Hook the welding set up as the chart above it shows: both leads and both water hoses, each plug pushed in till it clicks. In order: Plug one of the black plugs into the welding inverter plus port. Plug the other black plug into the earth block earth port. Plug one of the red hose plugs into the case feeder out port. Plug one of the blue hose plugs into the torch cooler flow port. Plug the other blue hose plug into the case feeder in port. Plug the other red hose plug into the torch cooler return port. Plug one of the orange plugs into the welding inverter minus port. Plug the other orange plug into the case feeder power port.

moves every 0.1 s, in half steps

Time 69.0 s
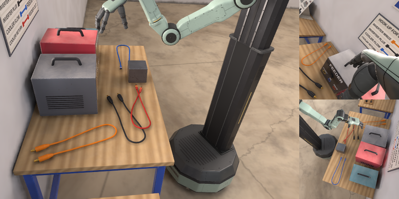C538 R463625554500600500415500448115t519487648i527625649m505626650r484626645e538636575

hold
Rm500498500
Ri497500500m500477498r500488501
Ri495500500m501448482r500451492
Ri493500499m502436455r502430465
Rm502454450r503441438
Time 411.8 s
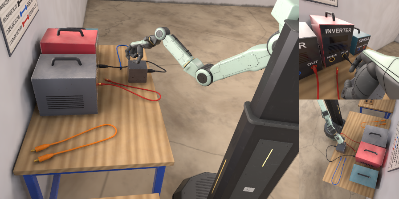C538 R486689585468590471433500574015t522532629i523580630m508552590r487548580e588669528

R509500492 B511500508
R511500491500502500500 B511500508
R512500492500504500500 B512500507
R512500492500504500500 B512500508
R512500492 B512500509
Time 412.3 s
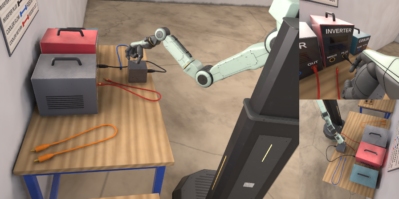C538 R486689584468590471433500574015t522532629i523580630m508552590r487548580e589672530

R511500491500502500500 B513500509
R512500492500504500500 B513500509
R515500493497504500500 B513500509
R513500491497504500500 B514500509
R513500491500504500500 B515500509
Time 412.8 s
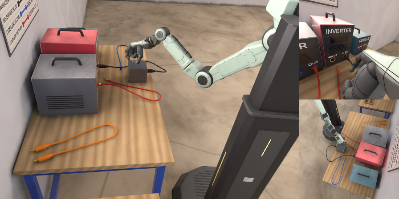C538 R486689584467590470433500574015t522532629i523580630m508552590r487548580e590675534

R513500491 B515500510
R513500491500502500500 B515500511
R514498488500504500500 B515500511
R514500488500504500500 B515500510
R516502491500504500500 B515500510
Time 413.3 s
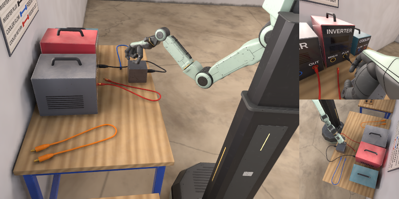C538 R486689583467590471433500574015t522532629i523580630m508552590r487548580e591678537

R516500491499504498500 B516500511
R515500490499504498500 B516500511
R515500490500504500500 B516500511
R516500488500504500500 B517500511
R516500488500504500500 B517500512
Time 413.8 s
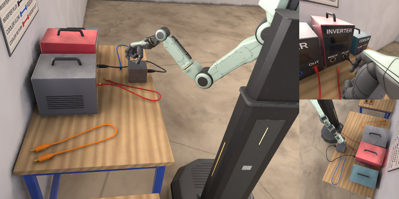C538 R486689583467590471433500574015t522532629i523580630m508552590r487548580e592681541

R516500491500504500500 B517500512
R515500490500504500500 B517500512
R518500490500504500500 B517500511
R518500490499504498500 B517500511
R516500491499504498500 B517500512
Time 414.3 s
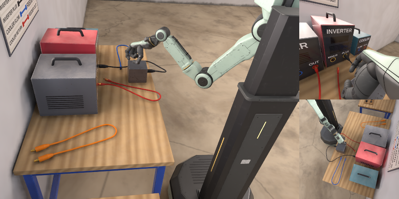C538 R486689583467590470433500574015t522532629i523580630m508552590r487548580e593684546

R516500491500504500500 B517500512
R516500488500504500500 B517500512
R518500490500504500500 B517500512
R518500490502504499500 B517500512
R518500490500504500500 B517500512
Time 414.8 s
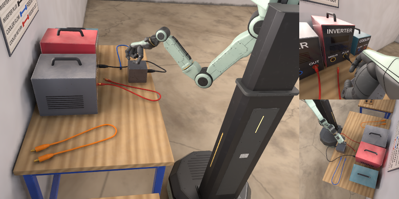C538 R486689583467590471433499574015t522532629i523580630m508552590r487548580e593687550

R516500491499504498500 B517500512
R516500491499504498500 B517500511
R516500491500504500500 B517500511
R518500490500506500500 B517500512
R518500490 B517500512
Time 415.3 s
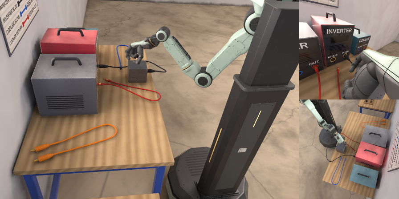C538 R486689583467590471433500574015t522532629i523580630m508552590r487548580e594689555

R516500491500504500500 B517500511
R516500491500504500500 B516500511
R516500491500504500500 B516500511
R516500491500504500500 B516500511
R516500491500504500500 B516500511
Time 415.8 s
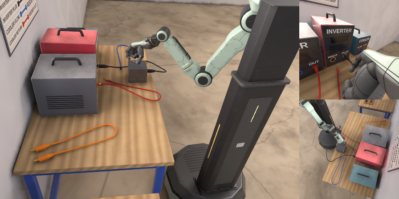C538 R487689583467590471433499574015t522532629i523580630m508552590r487548580e594691560

R515500493499504498500 B516500510
R515500493500504497500 B515500510
R515502493502504499500 B515500510
R515500490500504500500 B515500510
R515498493500504500500 B514500510
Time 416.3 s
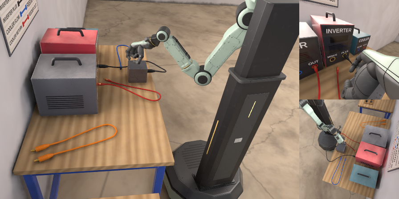C538 R487689584467590471433500574015t522532629i523580630m508552590r487548580e594692565

R515500493500504500500 B514500510
R515500493500504500500 B514500509
R515500495500504500500 B513500509
R512500495 B512500509
R512500492500502500500 B512500508
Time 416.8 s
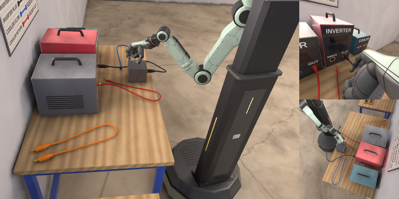C538 R487689584467590471433500574015t522532629i523580630m508552590r487548580e595694569

R513500494500504500500 B512500508
R513500497499504498500 B512500508
R512500495500504500500 B512500507
R512500495 B511500507
R510500497500502500500 B510500507
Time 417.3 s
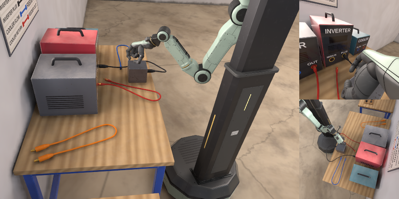C538 R487689585467590471433499574015t522532629i523580630m508552590r487548580e595695573

R509500495 B510500507
R510500494499504498500 B510500506
R510500497 B509500506
R509500498500502500500 B508500505
R507500496 B508500505
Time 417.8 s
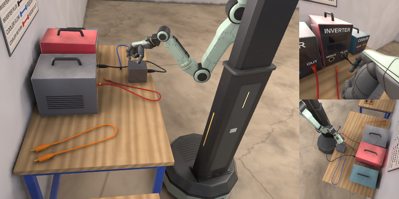C538 R487689585467590471434500575015t522532629i523580630m508552590r487548580e594695577

R507500496500502500500 B507500505
R506500498 B507500505
R506500498500502500500 B506500504
R507500499 B506500503
R507500499500502500500 B505500503
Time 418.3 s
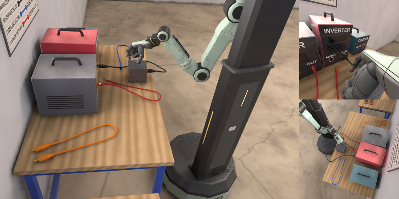C538 R488689585467590471434500575015t522532629i523580630m508552590r487548580e594695579

R504500499 B504500503
R503500497500502500500 B504500503
R504500499 B504500502
B503500502
R504500502 B502500501
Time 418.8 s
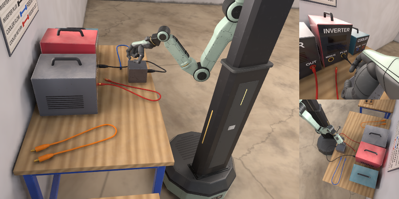C538 R487689586467590471434500575015t522532629i523580630m508552590r487548580e594696580

hold
R501498502500502500500 B501500500
hold
R501500502
hold
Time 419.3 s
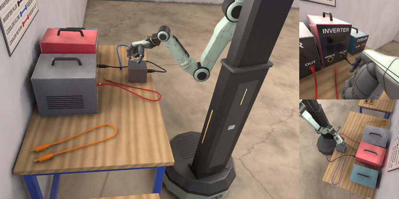C538 R488689586467590471434500575015t522532629i523580630m508552590r487548580e594696581

hold
R500500503
R495500515500494500500
R486500530500486500500
R477500546500478500500t500501500i500499500
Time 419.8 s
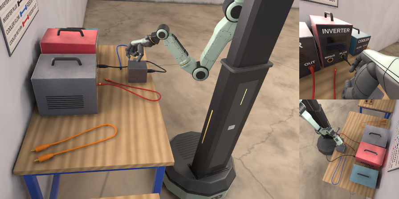C538 R486689591469590469429500570015t522532629i523580630m508552590r487548580e593695582

R472502559500472500500
R471502562502470499500t500502499i500498499m500500499r500500499
R472502559503470500500t500501500i500499500m499500500r500500501
R472502559501470502500t500501500i500499500m500500499r500500499
R474502559500470500500t500503499i500497499m500500497r500500497
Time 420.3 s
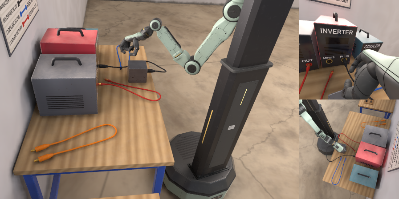C538 R478690607480590462411500546012t522534629i523578630m508552589r487548579e584692593

R474504559500470500500t500499500i500499500m500500501r499500500
R473508558501470502500t500500501r500500501
R473514558501470502500t500499501i500501501m500500502r500500502
R473520558503472500500
R473538560503472500500
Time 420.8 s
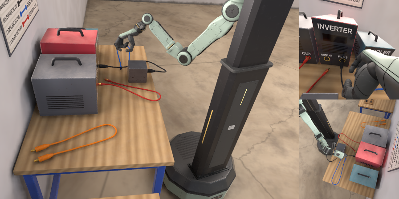C538 R471694623493591459402500518012t522534629i524578630m508552590r486548580e573684606

R474554559501472502500
R478564551501474502500
R483566538503474500500
R491568521503480500500
R495568507503486500500
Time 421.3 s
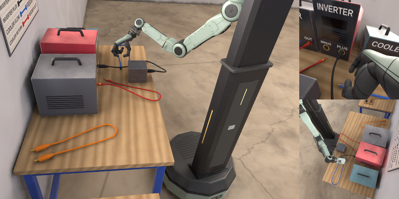C538 R467713634503591459400500494012t522534629i524578630m508552590r486548580e565676616

R499566498502492499500
R499560496502496499500
R500548494502496499500
R499534496
R500518497
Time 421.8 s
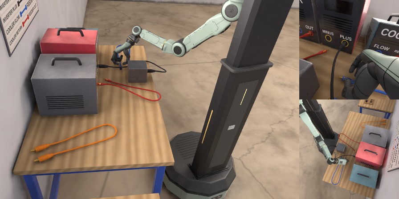C538 R467726633506591459401502489012t522534629i524578630m508552590r486548580e564675617

R502504499501500502500
hold
hold
R500502500
R499506498
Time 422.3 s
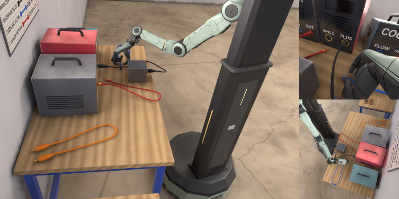C538 R467726633505591460401501489012t522534629i524578630m508552590r486548580e565676616

R500508497
R500510497
R500512497
R500510497
R500510500
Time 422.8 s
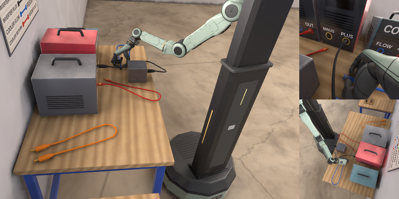C538 R467729632506591460401501489012t522534629i524578630m508552590r486548580e565676616

R500510500
R500510500
R500510500
R501508502
R501504502
